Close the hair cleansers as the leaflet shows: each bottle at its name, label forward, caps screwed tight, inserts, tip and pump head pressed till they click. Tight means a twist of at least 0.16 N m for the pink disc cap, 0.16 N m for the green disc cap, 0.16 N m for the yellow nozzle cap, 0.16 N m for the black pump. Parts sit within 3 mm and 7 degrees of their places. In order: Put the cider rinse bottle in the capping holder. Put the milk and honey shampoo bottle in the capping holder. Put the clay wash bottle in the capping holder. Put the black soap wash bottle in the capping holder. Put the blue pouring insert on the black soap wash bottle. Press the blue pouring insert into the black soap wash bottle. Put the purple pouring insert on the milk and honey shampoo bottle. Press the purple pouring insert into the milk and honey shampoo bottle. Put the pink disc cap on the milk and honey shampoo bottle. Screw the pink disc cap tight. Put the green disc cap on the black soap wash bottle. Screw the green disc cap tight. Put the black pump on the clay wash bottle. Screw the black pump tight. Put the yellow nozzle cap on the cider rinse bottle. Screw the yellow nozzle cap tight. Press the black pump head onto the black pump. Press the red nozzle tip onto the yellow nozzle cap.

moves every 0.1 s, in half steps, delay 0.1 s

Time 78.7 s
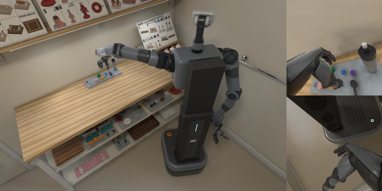C544 R656854455547546425446582516096t517487622i529606623m506607625r482607621e653725477 L391734592499600499586501449064t517493624i527413625m506413625r487460567e452644511

L500526503
hold
hold
L501500501
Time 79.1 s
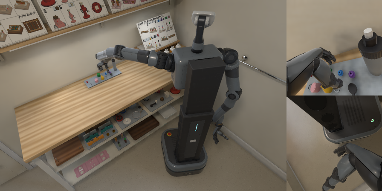C544 R656854455547546425446582516096t517487622i529606623m506607625r482607621e653725477 L390741593499600500586501449064t517493624i527413625m506413625r487460567e452649515

L500504500t500497500i500503500m500503500
L503518500t500491500i499508500m500508500
L504532501500498500500t500488500i499512500m500512500
L504532501t500489500i499512500m500512500
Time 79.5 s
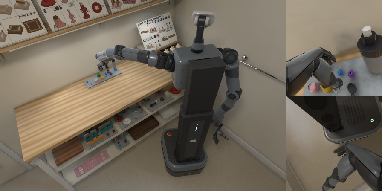C544 R656854455547546425446582516096t517487622i529606623m506607625r482607621e653725477 L390742593498600500586501449058t517490624i527416625m506416625r487460567e453649515

L500522500t500494500i499507500m500504500
L499512499t500492499i500504499m500504499r500500499
Lt500501500i500502500m500503500r500501500
Lt500497500i500502500m500504500r500500501
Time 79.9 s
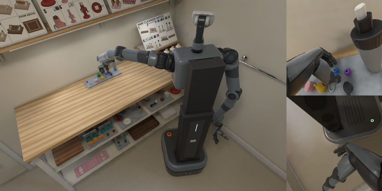C544 R656854455547546425446582516096t517487622i529606623m506607625r482607621e653725477 L390747593499600500587501450037t517480624i526427625m506425625r487460567e453653517

Lt500492499i500505500m500505499r500500499
Lt500499500i500502500m500502500r500499500
Lt500497500i500504500m500505500
Lt500498500i500504500r500500501
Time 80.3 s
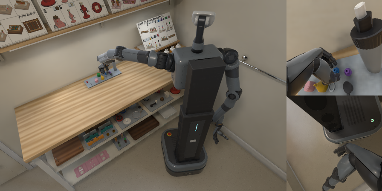C544 R656854455547546425446582516096t517487622i529606623m506607625r482607621e653725477 L390748593498600500587501450026t517474623i525432624m506431624r487460566e453653517

Lt500497500m500505500
Lt500497500i500505500m500505500
Lt500497500i500504500m500505500
Li500504500m500505500
